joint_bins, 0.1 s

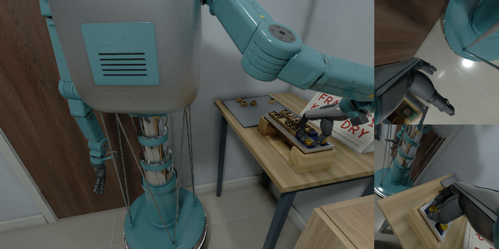R joints -60 14 74 75 98 -95 -122, -133 -533 903, 0 1 -100, 82 57 0, 18, tips 15 31 124, 21 63 125, 4 64 125. L joints -10 4 -8 24 -7 -32 28, -73 279 542, -82 -3 -57, -54 -29 79, 96, tips 15 12 123, 21 -106 124, 4 -106 125. Torso joints 417. Base. Camera -648 -204 1268, 85 8 -52, 8 -100 -3

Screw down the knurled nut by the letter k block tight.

130 120 132 133 129 138 147 7 128 129 127 128 128 128 128 128 128 128 128 128 128 128 128 128 255 128 128 128 128 128 128 128 128 128 128 128 128 128
